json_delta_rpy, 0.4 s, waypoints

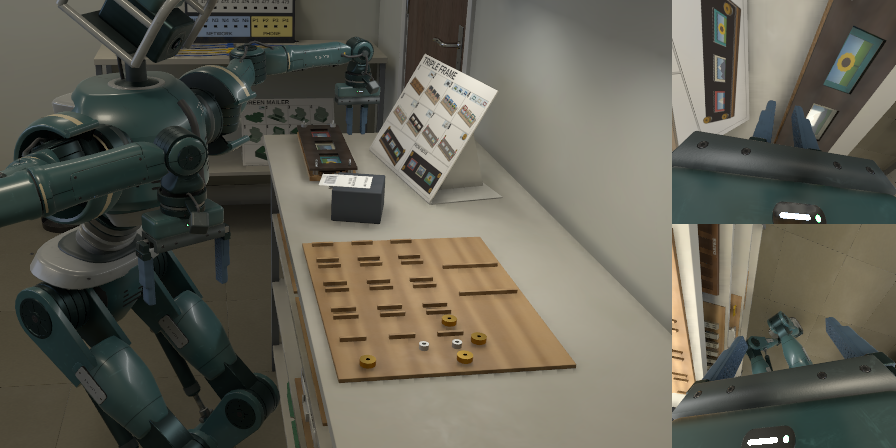R 319 -272 940, 0 0 -100, -44 -90 0, 110. L 127 757 888, 0 0 -100, -79 -62 0, 24. Base. Camera 991 -1175 1513, -39 83 -39, 90 44 3

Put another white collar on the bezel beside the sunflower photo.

{"right": {"position": {"x": 0.2, "y": -0.3, "z": -0.3}}, "left": {"position": {"x": 0.1, "y": -0.2, "z": 0.4}}, "base": {"forward": 43.8, "left": -64.6, "turn_left": -2.5}}
